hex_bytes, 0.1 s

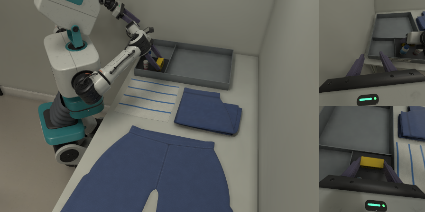R 7 962 1372, 58 80 -16, -26 -1 -97, 78. L -131 837 1621, 77 64 1, 0 1 -100, 60. Base. Camera 1009, 0 69 73, 100 -1 0

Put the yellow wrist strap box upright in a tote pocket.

8008008008008008003B1800800800800800800885800800800
